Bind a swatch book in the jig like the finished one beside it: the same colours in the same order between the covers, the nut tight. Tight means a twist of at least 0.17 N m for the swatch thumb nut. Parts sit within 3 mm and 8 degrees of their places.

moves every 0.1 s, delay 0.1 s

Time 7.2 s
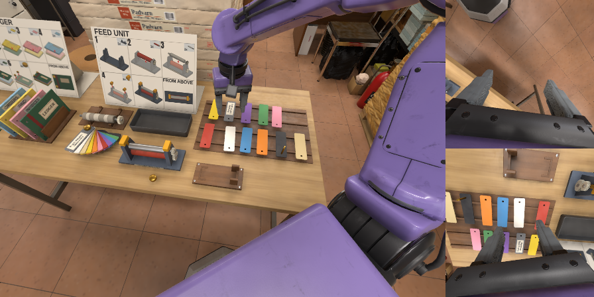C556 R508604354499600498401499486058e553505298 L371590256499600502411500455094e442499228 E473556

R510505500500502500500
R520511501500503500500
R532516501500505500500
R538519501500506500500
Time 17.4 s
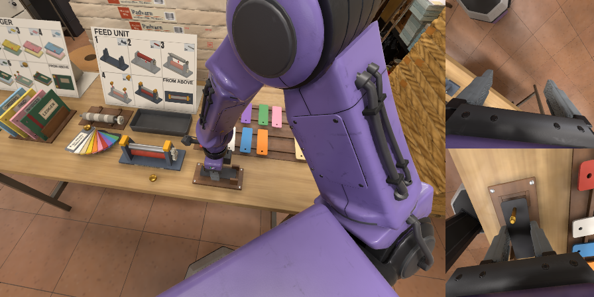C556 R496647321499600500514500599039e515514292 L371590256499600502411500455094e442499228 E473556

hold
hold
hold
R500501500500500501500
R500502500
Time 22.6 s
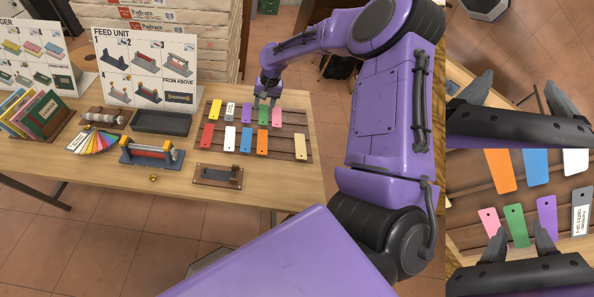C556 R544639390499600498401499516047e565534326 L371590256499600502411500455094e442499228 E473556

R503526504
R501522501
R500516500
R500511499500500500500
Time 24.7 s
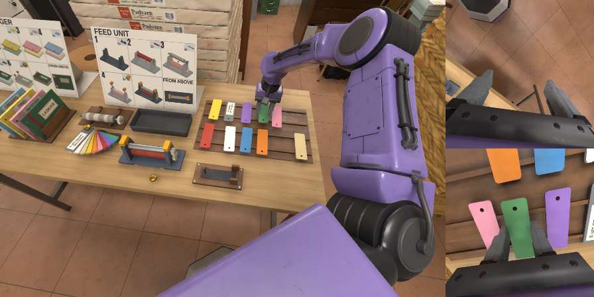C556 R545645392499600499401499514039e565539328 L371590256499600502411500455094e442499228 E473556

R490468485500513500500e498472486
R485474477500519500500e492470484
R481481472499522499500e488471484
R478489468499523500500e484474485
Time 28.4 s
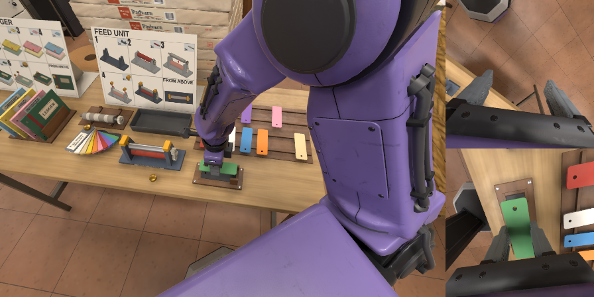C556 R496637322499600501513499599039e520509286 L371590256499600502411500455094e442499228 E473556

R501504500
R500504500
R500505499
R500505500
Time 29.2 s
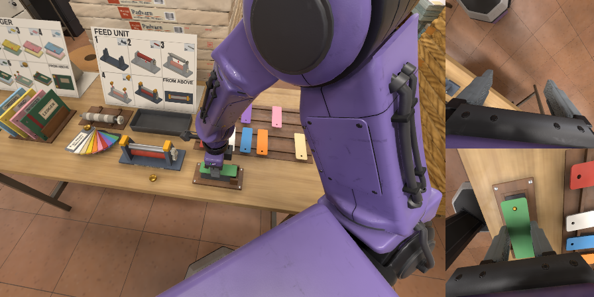C556 R496640321499600501513499599039e518510288 L371590256499600502411500455094e442499228 E473556

hold
R501502500
R501504500
R500507500
R500509500
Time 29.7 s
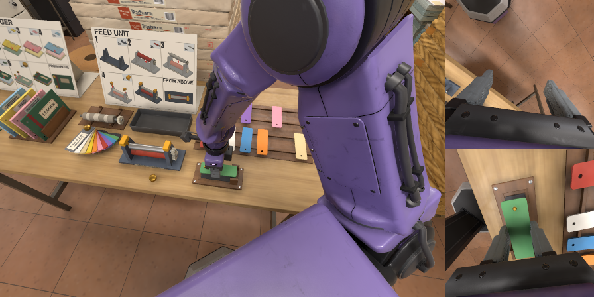C556 R496641321499600501513499599039e518511289 L371590256499600502411500455094e442499228 E473556

R500511500
R500511500
R500512500
R500512500
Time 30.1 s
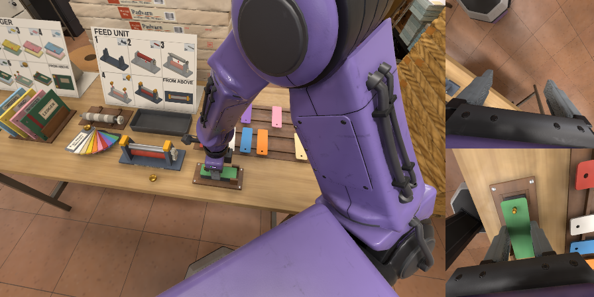C556 R496645321499600501513499599039e516513291 L371590256499600502411500455094e442499228 E473556

R500511500
R500510500
R500509500
R500507500
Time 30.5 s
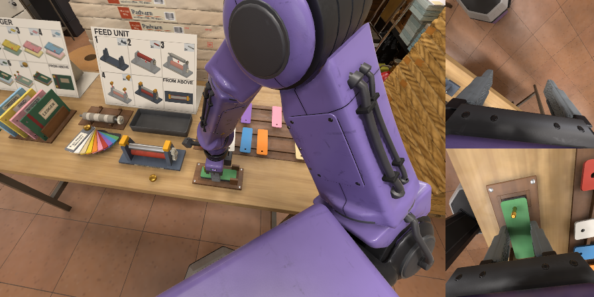C556 R496648321499600501513499599039e515515293 L371590256499600502411500455094e442499228 E473556

hold
R500504500
hold
hold
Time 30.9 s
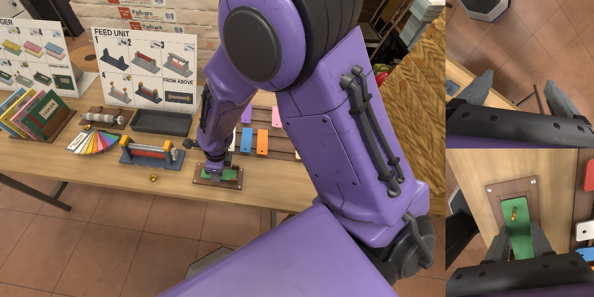C556 R496649322499600501513499599039e514516294 L371590256499600502411500455094e442499228 E473556

R500502500
R499501500500500501500
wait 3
R498500500
R498499500
hold
R500498499
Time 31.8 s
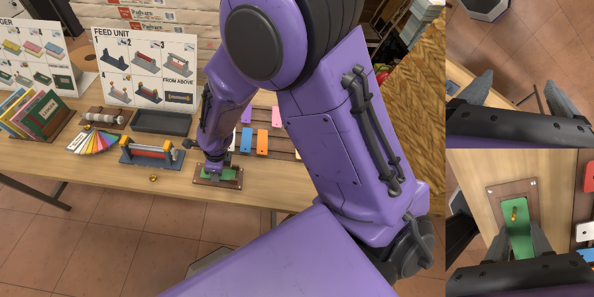C556 R495649321498600501513499599039e514516294 L371590256499600502411500455094e442499228 E473556

hold
hold
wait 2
R500501500
hold
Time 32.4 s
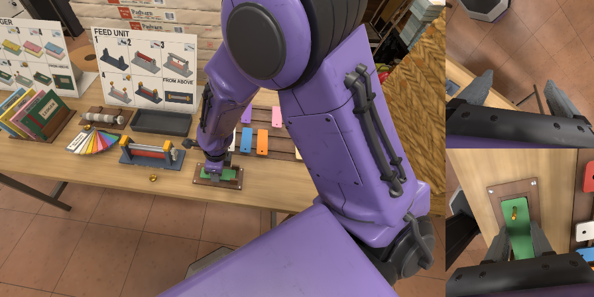C556 R495649321498600501513499599039e515516293 L371590256499600502411500455094e442499228 E473556

R501502501
R501502501
hold
R500501500
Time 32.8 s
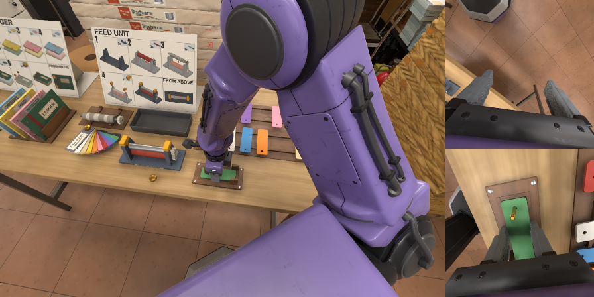C556 R496649322498600501513499599039e514516294 L371590256499600502411500455094e442499228 E473556

hold
hold
R500501500500500500515
R500501500500500500510
hold
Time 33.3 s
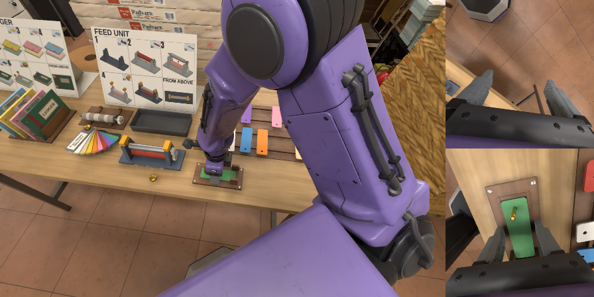C556 R496650321498600501513499599054e514516294 L371590256499600502411500455094e442499228 E473556

hold
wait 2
R500491500
R500481500
R502469501500498500500
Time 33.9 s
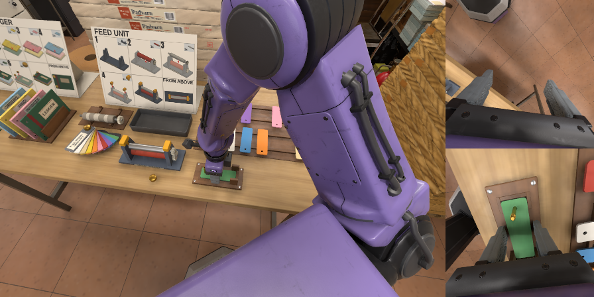C556 R496649321498600501513499599049e515516294 L371590256499600502411500455094e442499228 E473556

R504463503500495500500
R507468508500489500500
R511478513499483499500
R513489518499479499500
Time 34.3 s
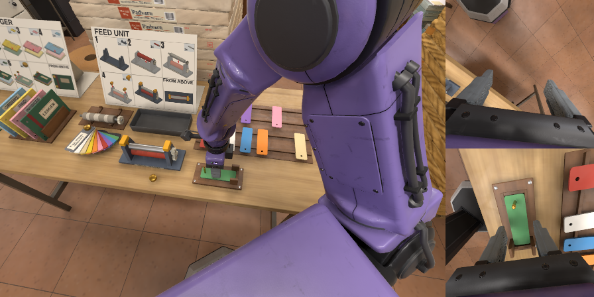C556 R497638323498600502508499600049e520509288 L371590256499600502411500455094e442499228 E473556

R514495520500477499500
R515499520500477500500
R516500520500477500500
R516501520500477500500e520503521
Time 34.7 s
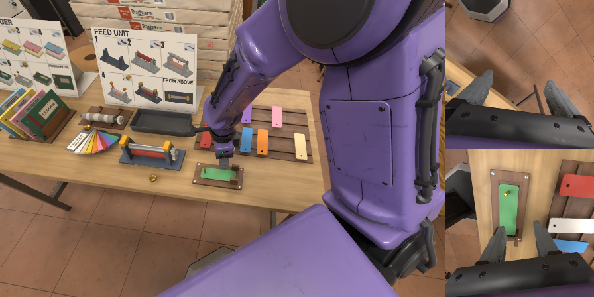C556 R502635329498600500479499598049e528508293 L371590256499600502411500455094e442499228 E473556

R516501520500477500500e520503520
R515501520500477500500e520504518
R515501520501477500500e519504517
R516502520501477500500
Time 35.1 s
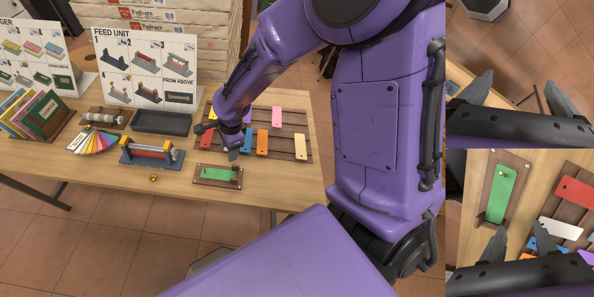C556 R507636336498600500456499590049e533509298 L371590256499600502411500455094e442499228 E473556

R516501520501477500500
R516501520500477499500
R516501520500477499500
R515501520500477500500
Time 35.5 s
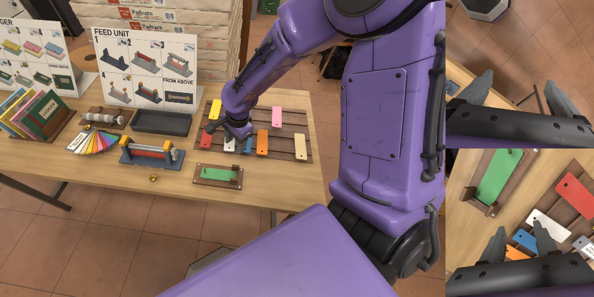C556 R513636343498600500434499575049e540511304 L371590256499600502411500455094e442499228 E473556

R515501520500477500500
R514502520500478500500
R515503519500477500500
R514505519500477500500
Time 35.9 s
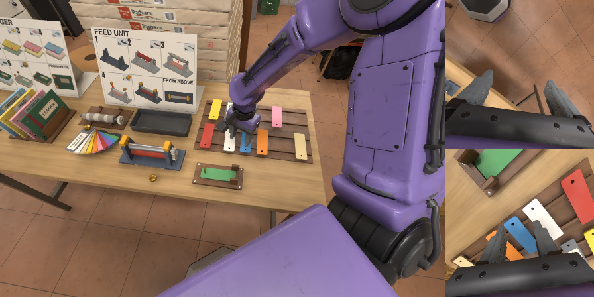C556 R519637351498600499414499551049e548514310 L371590256499600502411500455094e442499228 E473556

R514507518501477500500
R513512517501477500500
R511516515501479500500
R507521510500484500500e508518516
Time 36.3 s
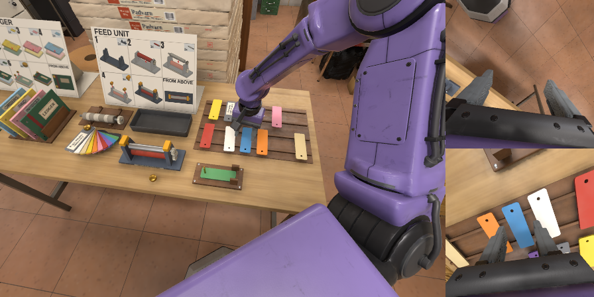C556 R523639356498600499404499529049e552517314 L371590256499600502411500455094e442499228 E473556

R504524506500491500500e501518515
R501524502e497515513
R500520500e494512510
R500515499e495508507
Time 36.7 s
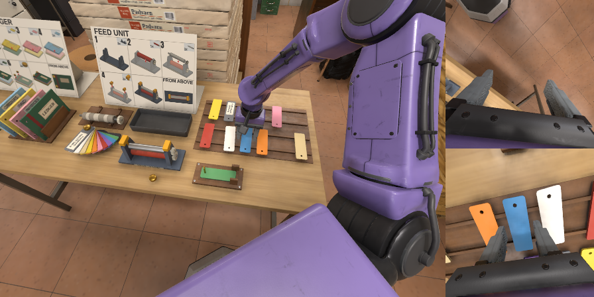C556 R525646359499600498401499515049e554523319 L371590256499600502411500455094e442499227 E473556

R500510499e496506504
Re498503502
R500502500
hold
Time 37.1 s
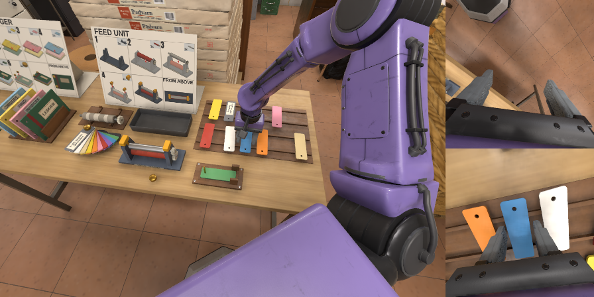C556 R525651359499600498401499515049e553525321 L372590256499600502411500455094e442499228 E473556

hold
R500500500500500500495
hold
R500500500500500500495
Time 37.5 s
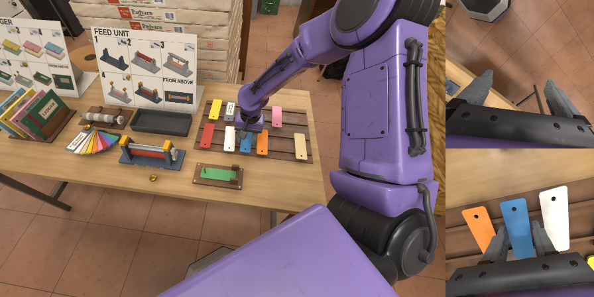C556 R525651359499600499401499515044e552525321 L371590256499600502411500455094e442499228 E473556

hold
R500500500500500500495
hold
R500500500500500500495
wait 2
R500494499
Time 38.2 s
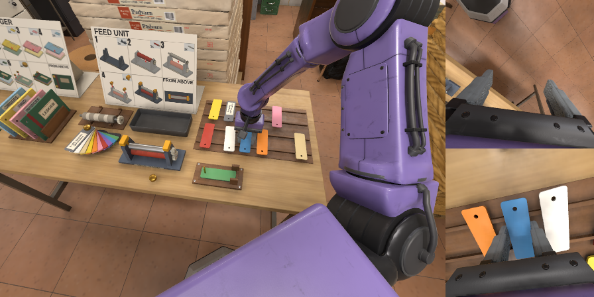C556 R525651359499600498401499515039e552525321 L371590256499600502411500455094e442499228 E473556

R500487499
R500479499500504500500
R500474499500508499500
R498472497500515499500
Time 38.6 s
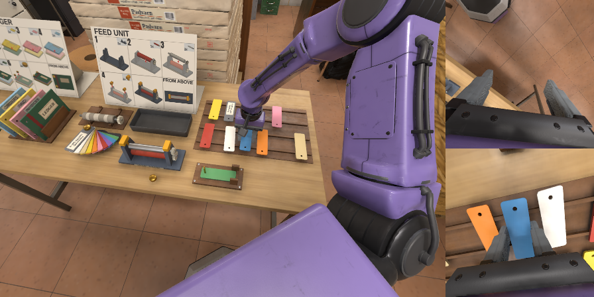C556 R525646359498600499402499518039e553523319 L371590256499600502411500455094e442499228 E473556

R496473495500519500500
R493477490500522500500
R490481487500523500500e491484483
R488486483499524500500
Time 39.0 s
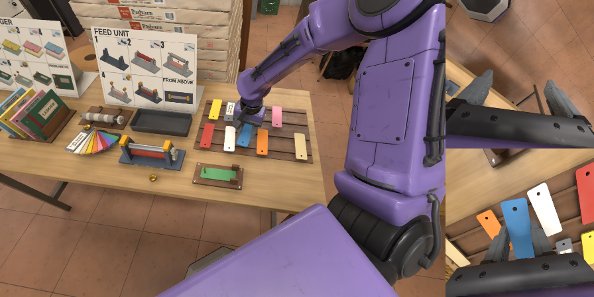C556 R523638357499600499408499539039e552517313 L371590256499600502411500455094e442499228 E473556

R486490481499524500500
R485493480500524500500
R484496479500524500500
R484497479500524500500
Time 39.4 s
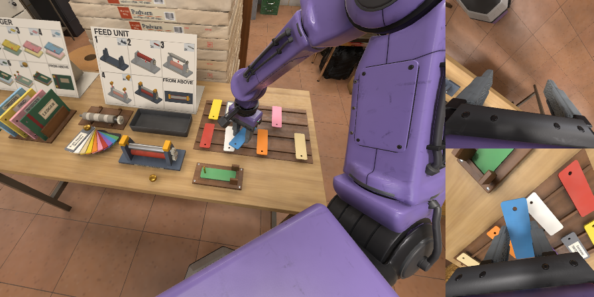C556 R518634350499600499422499563039e547512308 L371590256499600502411500455094e442499228 E473556

R484498479500523500500
R484498479500523501500
R484498479500523501500
R485498479500524500500
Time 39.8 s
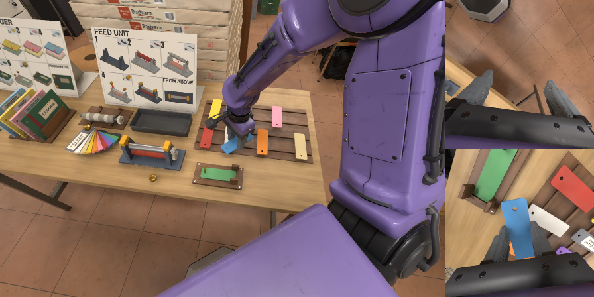C556 R512633342498600500446499584039e538509301 L371590256499600502411500455094e442499228 E473556

R485499479499524500500
R484498480499524500500
R484498480500524500500
R484498479500523500500
